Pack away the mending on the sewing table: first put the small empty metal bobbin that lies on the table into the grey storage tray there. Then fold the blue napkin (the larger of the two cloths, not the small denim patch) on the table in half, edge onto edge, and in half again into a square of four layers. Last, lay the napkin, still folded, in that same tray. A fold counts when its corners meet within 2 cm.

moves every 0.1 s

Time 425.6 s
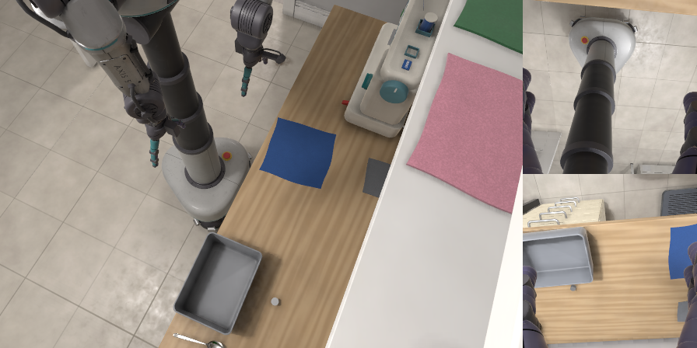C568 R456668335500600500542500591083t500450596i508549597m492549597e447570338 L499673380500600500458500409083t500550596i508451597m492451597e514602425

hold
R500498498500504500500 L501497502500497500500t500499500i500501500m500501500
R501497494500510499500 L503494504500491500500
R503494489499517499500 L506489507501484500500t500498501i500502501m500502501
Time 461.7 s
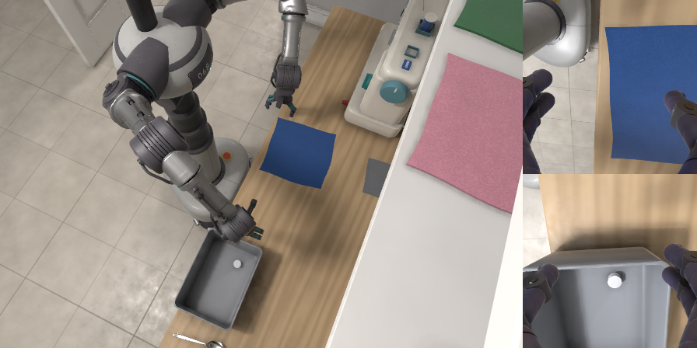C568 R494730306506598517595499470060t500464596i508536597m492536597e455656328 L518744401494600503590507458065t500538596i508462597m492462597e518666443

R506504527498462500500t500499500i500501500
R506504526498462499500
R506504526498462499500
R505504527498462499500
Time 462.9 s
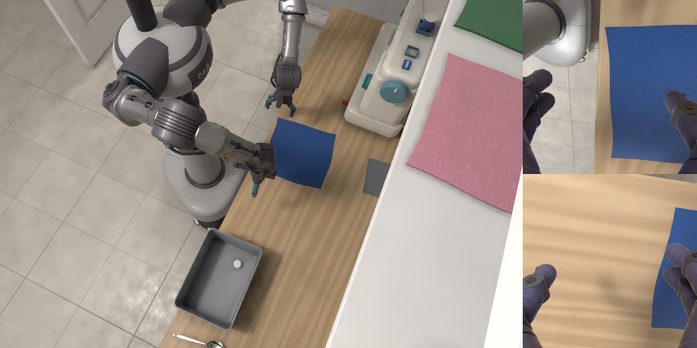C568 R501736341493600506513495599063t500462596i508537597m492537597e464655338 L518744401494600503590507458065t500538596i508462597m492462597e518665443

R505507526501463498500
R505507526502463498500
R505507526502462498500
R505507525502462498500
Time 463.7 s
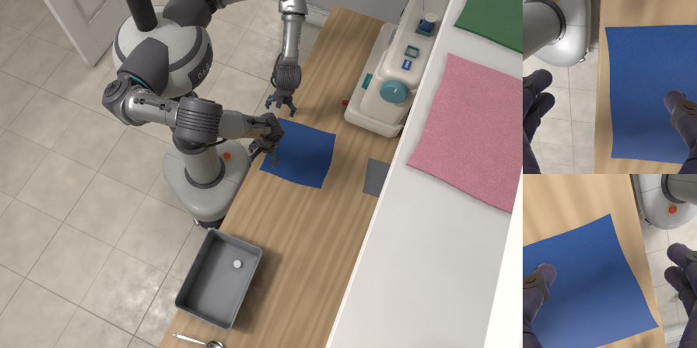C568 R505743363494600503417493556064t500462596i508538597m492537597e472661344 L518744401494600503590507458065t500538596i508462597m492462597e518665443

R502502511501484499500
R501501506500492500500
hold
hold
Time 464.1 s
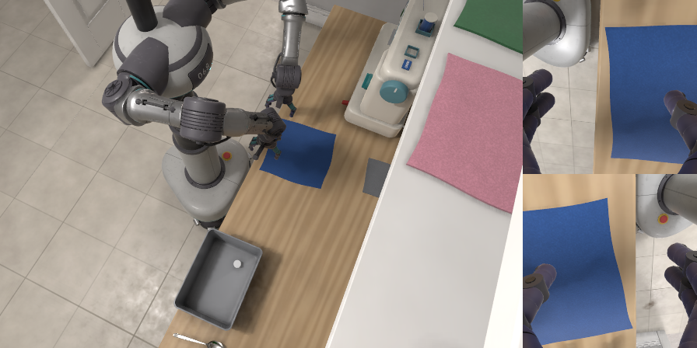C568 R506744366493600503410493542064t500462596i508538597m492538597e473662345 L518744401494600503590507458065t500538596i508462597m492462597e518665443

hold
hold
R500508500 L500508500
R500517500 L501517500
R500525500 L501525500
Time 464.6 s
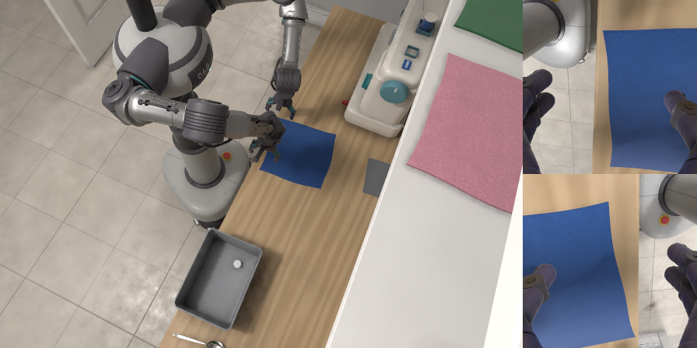C568 R506749365493600503410493542064t500462596i508538597m492538597e475665345 L518749401494600503590507458065t500538596i508462597m492462597e519668442

R499530501 L501530500501499500500
R499528501 L501528500
R500522500 L500522499
R500517500 L500517500
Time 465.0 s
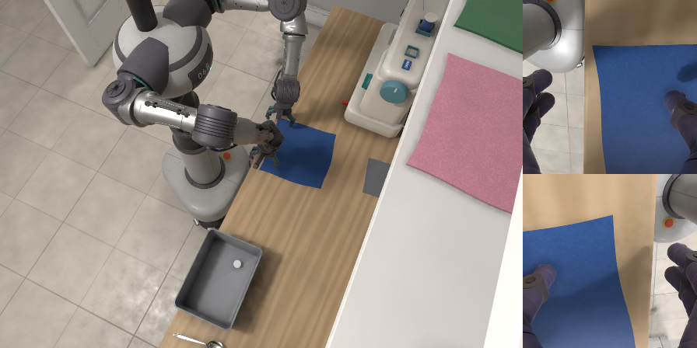C568 R506759366493600503410493542064t500462596i508538597m492538597e478673347 L518759401493600504591508459065t500538596i508462597m492462597e520676438

R499514500 L500514500
R499508500 L500508500
R500502500
hold
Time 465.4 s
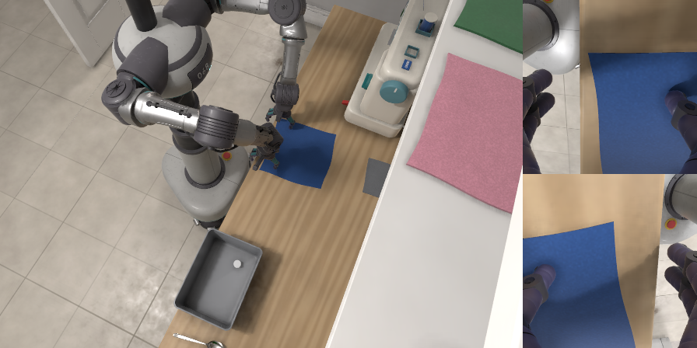C568 R506762366494600503410494542064t500462596i508538597m492538597e479675348 L518763401494600503591507459065t500538596i508462597m492462597e520678437

L500501500500500500500
Rt500499500
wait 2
L500503500
L500504500
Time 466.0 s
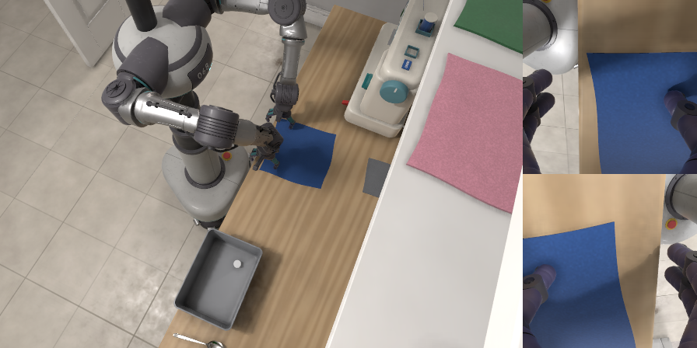C568 R506762366494600502410494542064t500462596i508538597m492538597e479675348 L519763401495600503591506459064t500538596i508462597m492462597e520678436

hold
Rt500499500 L499503501t500501501
L499502501
R499502500
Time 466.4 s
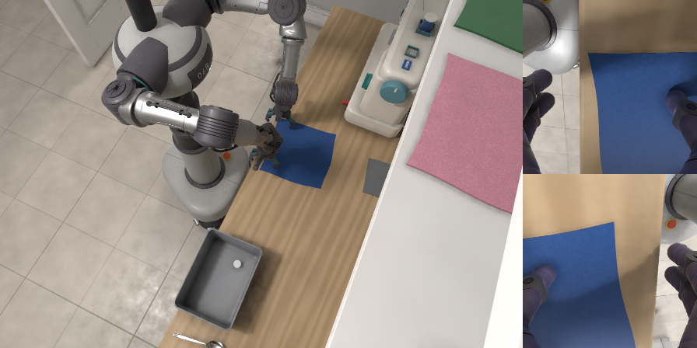C568 R506763366494600503410494542064t500462596i508538597m492538597e479675348 L518763401495600503591506459065t500539596i508462597m492462597e520678436

R494501503 L496502502
R488501505 L492502504
R485501507t500501501 L489502505
R483501508t500503501 L487502506t500496501
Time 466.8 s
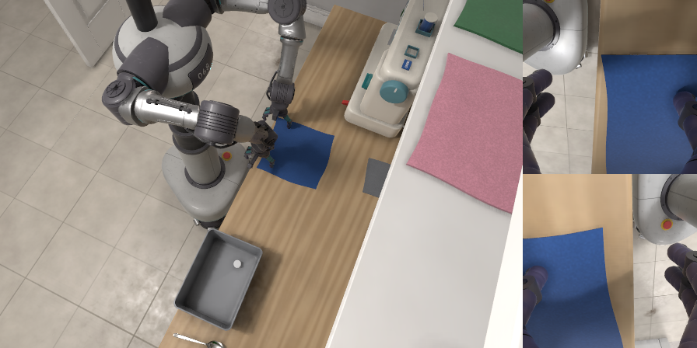C568 R502763367494600503410494542069t500457595i508538597m492538597e479673349 L516763402495600503591506459070t500543595i508462597m492462597e520677436

R483501508 L488502506t500494501
R485501506t500506502 L490502506t500492501
R491501503t500507502 Lt500491501
Rt500508502 L497501502t500491502
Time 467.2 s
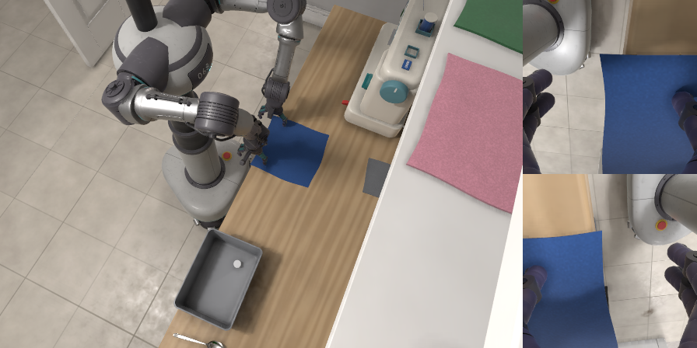C568 R496763370495600503410494542069t500457596i508538597m492538597e480670352 L512763404495600503591506459068t500542595i508462597m492462597e519675436

R498501501501500501500t500509501 Lt500491502
Rt500509501 Lt500491501
Rt500509501 Lt500491501
R499502500t500509501
hold
Lt500493501
L499503501
Lt500494501
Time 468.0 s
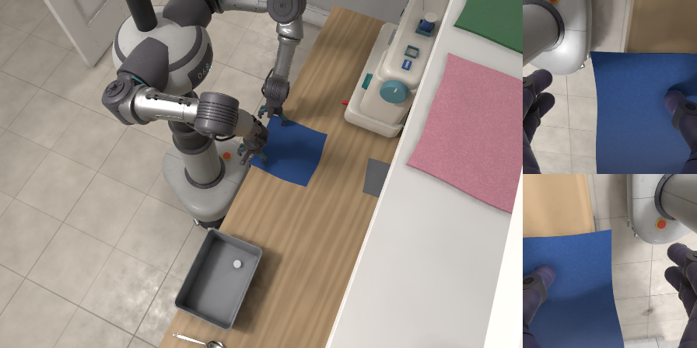C568 R496763370495600503409494542064t500462596i508538597m492538597e479670352 L512763404495600503591506459064t500538596i508462597m492462597e519675436

R496502502 L499502501
R493502503
hold
L499502501t500495501
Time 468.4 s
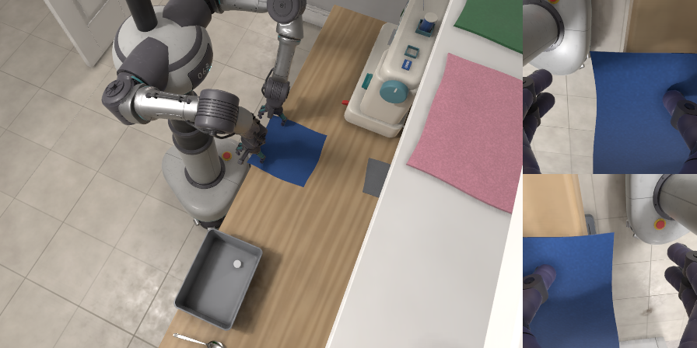C568 R495763371495600503409494542064t500462596i508538597m492538597e480669354 L512763404495600503591506459064t500537596i508462597m492462597e519675436

hold
Rt500506501 Lt500496502
R498502500500500501500
R498501501499500498500 L499501501499500498500
R498499501498500496500 L499500501498500496500t500496501
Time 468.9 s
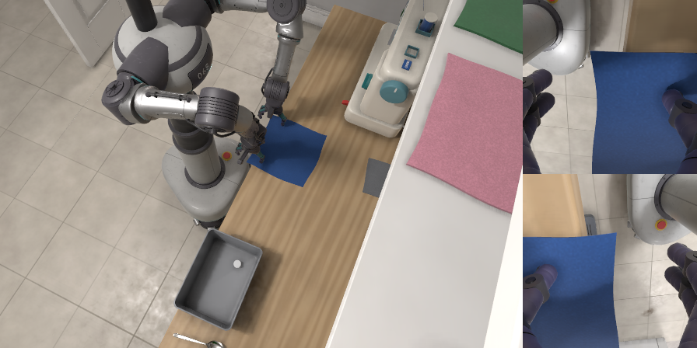C568 R495763371496600503409495542063t500463596i508538597m492538597e480669355 L512762404496600502591505459064t500537597i508462597m492462597e519675435

Rt500504501e500496504 L499499501499500497500t500497500
R499499500t500498500e498503487
R499500499500500500500t500495500e496508478 Lt500503499
R500500500t500495499e495510476 Lt500504499
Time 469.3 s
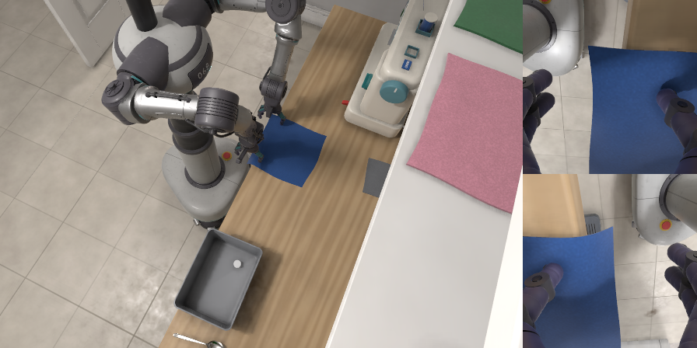C568 R495762371499600501409498542060t500466597i508538597m492538597e479669353 L512762404499600501591501458060t500534597i508462597m492462597e518673434

R500498500498500497500i500499500e496505485 L500499500499500497500
R500496500495500491500e501493508 L499497500496500491500
R499497500493500486500m500499500e503490517 L498497501494501487500i500501500m500501500
R499500499492500484500 L498499502493501485500
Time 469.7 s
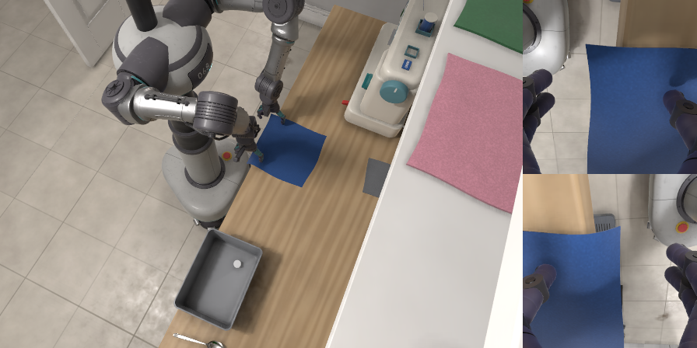C568 R495761371511599494410512541063t500462596i508537597m492538597e479668353 L512762404511599496590488458064t500538596i508462597m492462597e516670431

R501503499492500483500t500501500m500501500 L499503501492500483500t500499500
R503506500493500483500t500506500i500496500m500497500 L500506499491500483500i500501500m500501500
R503508500493500483500t500501500i500499500m500500499 L500507499491500483500i500501500m500501500
R503508499492500483500t500502500i500499500m500499500 L501507499492500483500t500494500i500505500m500505500
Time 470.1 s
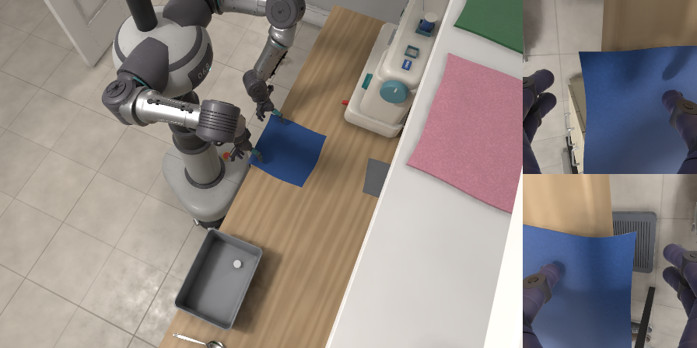C568 R496764370535592484416538539058t500465596i508535597m492536597e480675350 L512764404535592484584462461062t500537596i508463597m492463597e519678433

R505506498494500486500t500506500i500495500m500495500 L504506497493500486500t500499500i500502500m500502500
R510504496497500492500t500500499i500499500m500498500 L509505495496500492500t500498500i500503500m500503500
R512501494498500497500t500502500i500497500m500496500 L512502495t500502500i500501500m500501500
R510498495t500497500i500499500m500499500 L509498496t500499500i500502500m500502500
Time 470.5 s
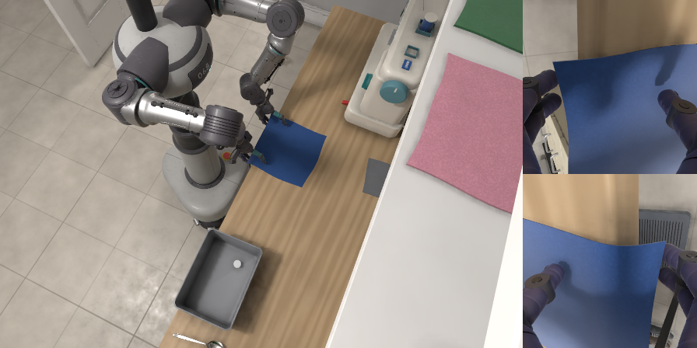C568 R499766369547586478422552536054t500468596i508533597m492533597e481680351 L515766402547586478578448464057t500534596i508466597m492466597e519683432

R505495497t500502500i500497500m500496500 L505494498t500497500i500504500m500504500
R501492499t500501500i500498500m500498500 L500492500t500500499i500501500m500501500
R498490501t500507500i500495500m500494500 L498491501t500497500i500504500m500504500
R497490501t500501500i500498500m500498500 L498490501t500497500i500505500m500505500
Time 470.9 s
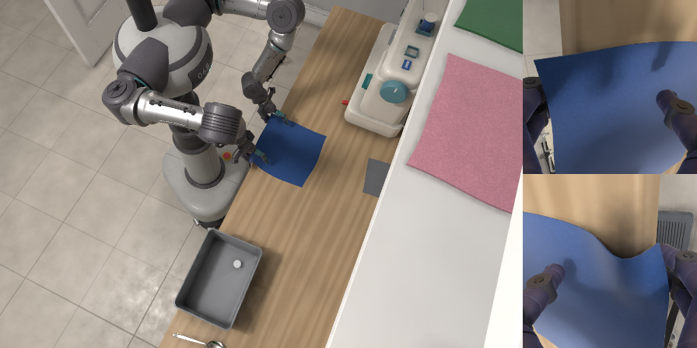C568 R501762368547585478422552536050t500469596i508530597m492530597e480677351 L517763402547586479578448464053t500533596i508469597m492469597e519680433

R498492501t500503500i500496500m500495500 L498491501t500496500
R499495501t500502500i500495500m500495500 L498495500t500497500i500505500m500505500
L499498500t500497500i500504500m500504500
R500499500t500503500
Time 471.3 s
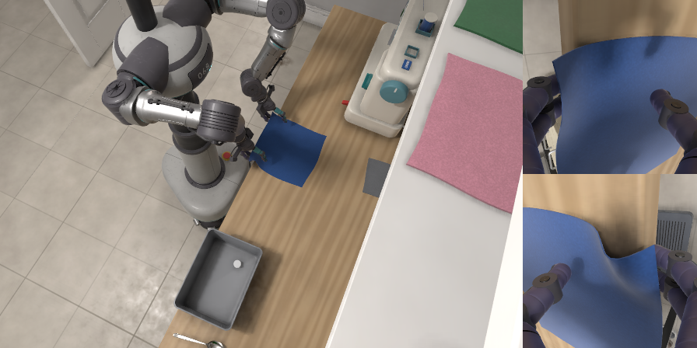C568 R500760368547585478422552536042t500472596i508525597m492525597e480675351 L516760402547586479578448464044t500529596i508475597m492475597e519678433

Lt500497500
Rt500507499i500495499m500495499 Lt500495500i500502500m500502500
Rt500502500i500497500m500497500 Li500503500m500504500
R500500500t500504500i500497500 L500500500t500495500i500503500m500503500
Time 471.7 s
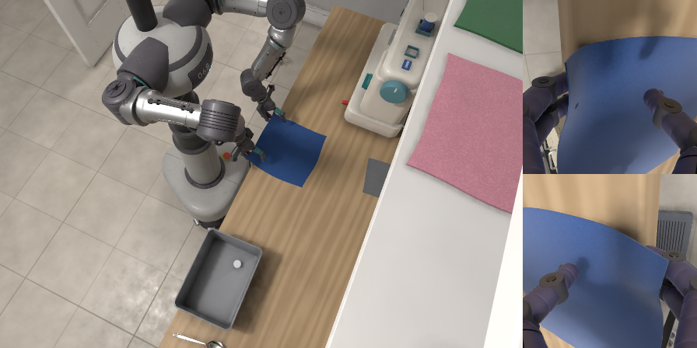C568 R500760368547585478422552536033t500477596i508522597m492521596e480674351 L516760402547586479578448464037t500525596i508477597m492477597e519678433

Rt500504500i500497500m500497500 Li500503500m500503500
Rt500501500i500499500m500499500 L500500500t500499500i500501500m500501500
R500500500t500503500i500497500m500497500 Lt500497500i500504500m500503500
R500501500t500503500 L500501500t500496499i500502499
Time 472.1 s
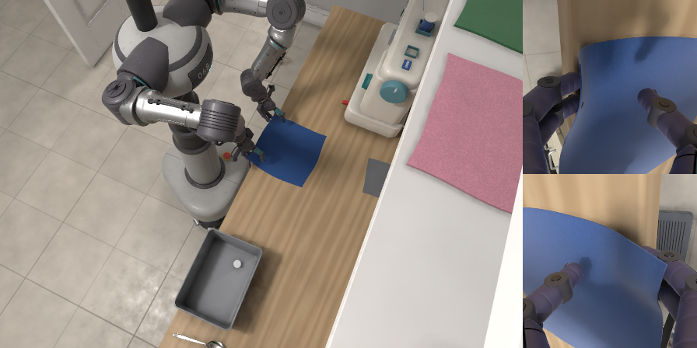C568 R500760368547585478422552536029t500479596i508519597m492519597e480675351 L516760402547586479578448464030t500522596i508480597m492480597e519678433

Rt500507499i500494499m500495499 Lt500492498i500506499m500506499
R501501500t500501500i500498500m500498500 L501501500t500498500i500502500m500502500
Rt500503500i500497500m500496500 Lt500496500i500504500m500504500
R500501500t500502500i500498500m500498500 L500501500t500498500i500502500m500502500
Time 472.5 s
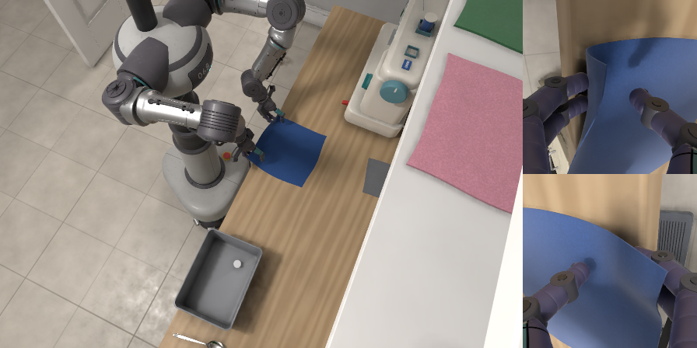C568 R501761368547585478422552536021t500483596i508516597m492516596e480675351 L517761402547586479578448464022t500517596i508484596m492484597e519678433

Rt500500501i500499500m500500501 Lt500500501i500500501m500501500
Rm500500501 Lt500500501
Rt500504499i500496499m500496499 Lt500496499i500503499m500504499
Rt500501500i500499500m500498500 Lt500499500i500501500m500501500
Rt500504500i500496500m500496500 Lt500496500i500505500m500504500
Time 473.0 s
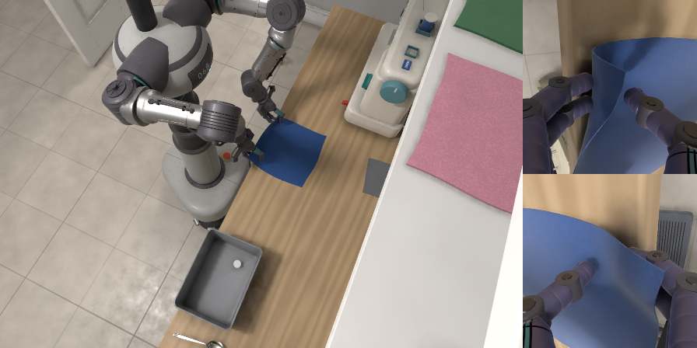C568 R501761368547585478422552536016t500485596i508513596m492513597e480675351 L517761402547586479578448464017t500514596i508485596m492486596e519678433

Rt500504500i500496500m500496500 Lt500496501m500504501
Ri500496500m500495500 Li500505500
Rt500505500i500496500m500495500 Lt500495500i500505500m500505500
Rt500504500i500496500m500495500 Lt500494500i500505500m500506500
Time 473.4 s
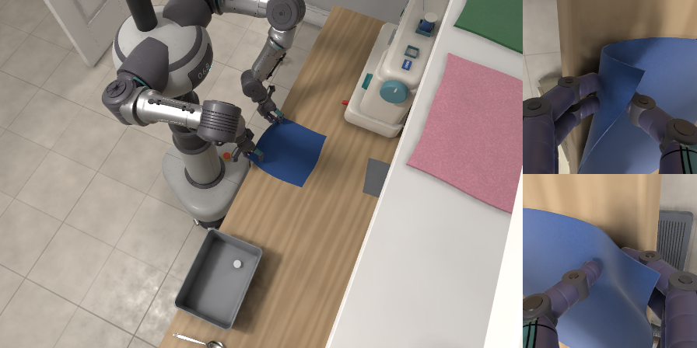C568 R501761368547585478422552536007t500490596i508509596m492509597e480675351 L517761402547586479578448464008t500509596i508490597m492491597e519678433

Rt500504500i500496500m500495500 Lt500494500i500505500m500506500
Rt500505500i500496500m500495500 Lt500494500i500505500m500506500
Ri500496500m500495500 Lt500494500i500506500m500506500
Rt500504500i500496500m500494500 Lt500494500i500506500m500506500
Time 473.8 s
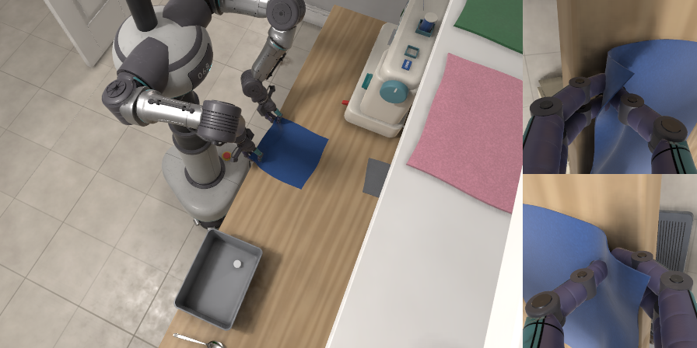C568 R501761368547585478422552536000t500493596i508506597m492505598e480675351 L517761402547586479578448464000t500504597i508495597m492496598e519678433

Rt500505500i500495500m500494499 Lt500494499i500506499m500507499
Rt500506499i500494500m500493499 Li500507499
Rt500503499 Lt500492496i500506498m500508497
Rt500505498m500495498 Lt500487493i500509495m500511494
Rt500510496i500493497m500492496 Lt500484491i500512494m500513493
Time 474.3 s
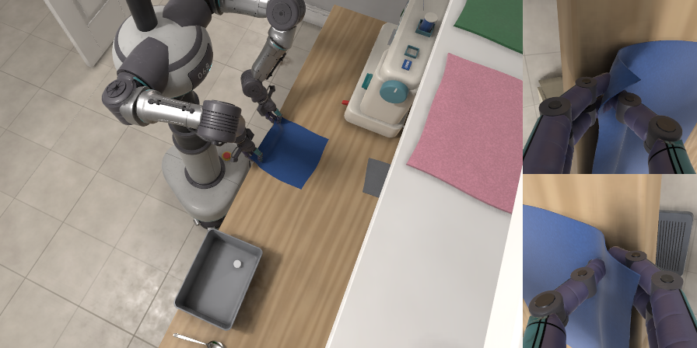C568 R501761368547585478422552536000t500492598i508504599m492503599e480675351 L517761402547586479578448464000t500503597i508498598m492498598e519678433

Rt500515493i500490495m500489494 Li500511494
Rt500517491i500489493m500487493
R500499500 L500499500
R499494500501500501500i500489494 L499494500500500501500
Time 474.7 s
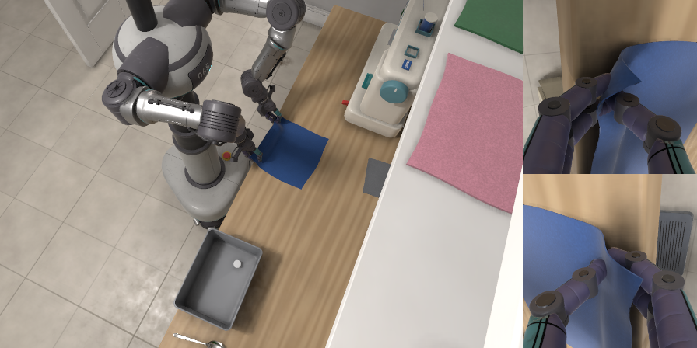C568 R501761368547586478422552536000t500494597i508503597m492503599e480675351 L517761402547586479578448464000t500502597i508498598m492499598e519678433

R498489501502500503500 L498488501501500503500
R496484502502500505500 L497484502502500505500e497480503
R496481502503500506500 L496482502503500506500e495475502
R497483501503500506500 L496483502503500506500
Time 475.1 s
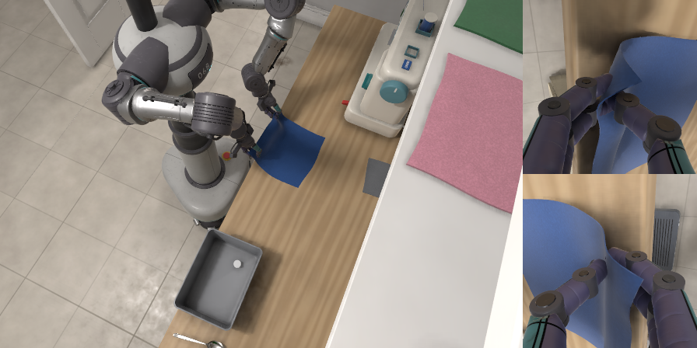C568 R499754369540590481419544538000t500494597i508503597m492503599e478667351 L515754403540590481581456462000t500502597i508498598m492499598e518670434

R497486501502500505500e493485498 L497486501502500505500
R498492501e496492498 L499492500
hold
hold
hold
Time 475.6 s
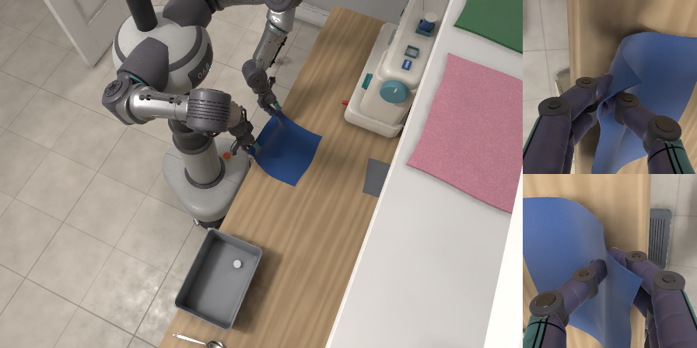C568 R499751369537591482417541538000t500494597i508503597m492503599e476663350 L515751403537591482583459462000t500502597i508498598m492499598e516666435

R502499498501500503500 L503498499502500503500
R505498497503500506500 L507497498504500506500
R508497495504500510500 L512495495506500510500
R510497494505500513500 L517493492507500513500
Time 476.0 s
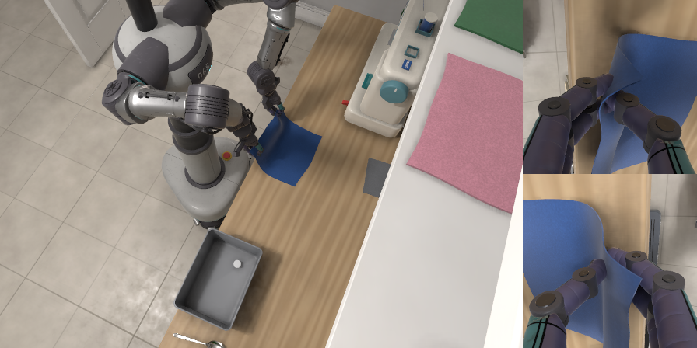C568 R500750368529595486414532539000t500494597i508503597m492503598e476660352 L517750402529595488586469460000t500502597i508498597m492499598e515662434

R512497494507500513500e499494504 L519493490506499514500e496494498
R515497494507500513500e498507484 L520495489505499514500e508510508
R518499492507500513500e498520472 L522499488506500514500e514523511
R520502490506500513500 L524503488506501513500
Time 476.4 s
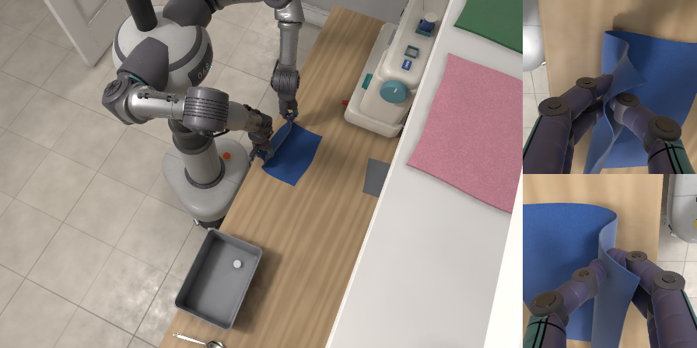C568 R507750365510599495410511542000t500494597i508503597m492503598e475663348 L526748397509600497591490459000t500502597i508498597m492499597e516665436

R522507488506499512500 L524508488505501511500
R523510487505499510500 L523512489504500509500
R520512489503500506500 L519514491502500505500
R515512492 L514514493501500502500
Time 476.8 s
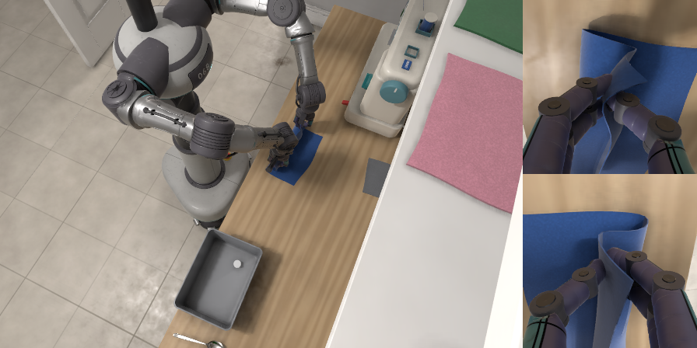C568 R516754360495600502409495542000t500494597i508503597m492503598e477677343 L536753392495600502591505458000t500502597i508498597m492499597e519679433

R511512494 L511514495
R510511495 L509513496
R506507497t500512494i500492496m500490495 L506508498t500489494i500507496m500508496
R503503499t500508497i500496498m500495497 L503503499499500499500t500494497i500504498m500504498
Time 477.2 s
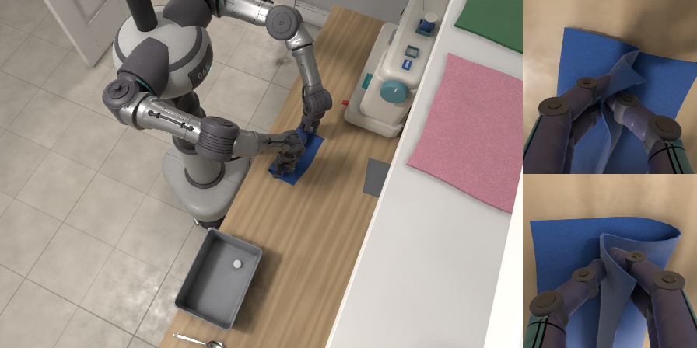C568 R520758358495600502409495542000t500493597i508503597m492503598e479683345 L540758390495600503591506458000t500502597i508498597m492499597e518686430

Rt500500498i500503499m500503498 L501501499t500502498i500498499m500497499
R502500499499500499500t500503498i500500499m500500498 L502501499500500498500t500500499i500501500m500500499
R503500498499500498500t500500498i500502499m500503498 L502500499499500498500t500503499i500497500m500497500
R503501499499500498500m500502499 L502500499499500498500t500501499i500498500m500499499
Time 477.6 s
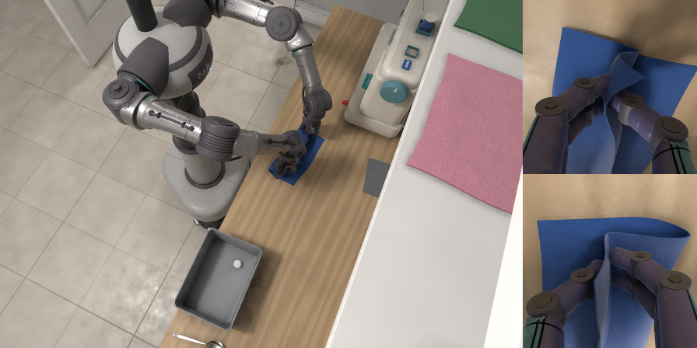C568 R521758357497600501409496542001t500493596i508505597m492505597e479683345 L540758390497600501591503458000t500504597i508497597m492496597e518686430

R503501499499500498500t500497499i500505500m500505499 L504500499499500498500t500504498i500494499m500496499
R504500498499500497500t500498500i500502500m500502500 L505501498499500498500t500501499i500497499m500498499
R506500497499500497500t500495500i500505500m500504500 L506500497499500497500t500504500i500496500m500495500
R508499496499500497500t500497500i500502500m500502501 L507500496498500497500m500497501
